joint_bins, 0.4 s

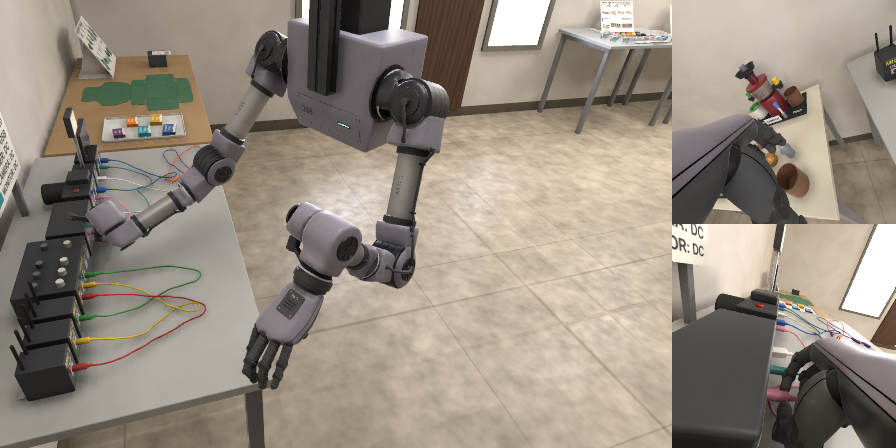R joints 28 11 41 -40 -86 143, 485 -532 27, 19 -38 -91, -68 -71 16, 1, tips 15 35 107, 22 58 108, 5 44 69, -11 40 61, -27 37 55. L joints 19 13 118 13 -99 6, 521 322 263, 0 0 -100, -100 0 0, 96, tips 15 12 123, 26 -106 124, 5 -106 125, -16 -106 122, -40 -102 103. Torso joints 585. Base. Camera 863 721 897, -62 -53 -57, -68 73 6

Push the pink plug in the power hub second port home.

129 128 125 128 129 129 5 129 128 129 128 129 129 128 128 128 128 128 129 128 129 129 128 128 128 128 128 128 255 128 128 128 128 128 128 128 128 128 128 128 128 128 128 128 128 128 128 128
